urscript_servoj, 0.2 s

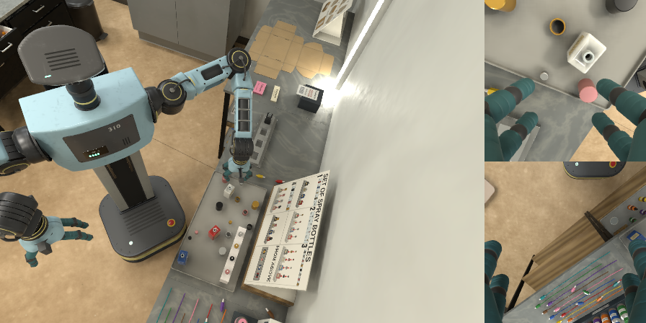R joints -19 131 45 122 132 -85 -38, 357 -202 399, 0 0 -100, 0 100 0, 112, tips 19 -66 131, 19 66 131, -19 66 131, -19 -66 131. L joints 69 104 -95 130 -103 67 -88, 289 403 119, -1 0 -100, -44 -90 0, 55, tips 19 36 131, 19 -35 131, -19 -35 131, -19 35 131. Torso joints 724. Base. Camera 711 15 1198, -37 35 -86, 51 85 13
servoj([-0.3377, 2.2814, 0.7826, 2.1206, 2.3028, -1.4784, -0.6593]) # right
rq_move(0) # right
set_thumb([0.019, -0.066, 0.131]) # right
set_index([0.019, 0.066, 0.131]) # right
set_middle([-0.019, 0.066, 0.131]) # right
set_ring([-0.019, -0.066, 0.131]) # right
servoj([1.1969, 1.8207, -1.6571, 2.2719, -1.8038, 1.1774, -1.5345]) # left
rq_move(129) # left
set_thumb([0.019, 0.036, 0.131]) # left
set_index([0.019, -0.035, 0.131]) # left
set_middle([-0.019, -0.035, 0.131]) # left
set_ring([-0.019, 0.035, 0.131]) # left
set_torso([0.724])
set_base([0.000, 0.000, 0.0000])

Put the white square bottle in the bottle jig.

servoj([1.1654, 1.7042, -1.6318, 2.2713, -1.8368, 1.1887, -1.9015]) # left
set_index([0.019, -0.036, 0.131]) # left
set_middle([-0.019, -0.036, 0.131]) # left
set_base([0.000, 0.000, -0.0001])
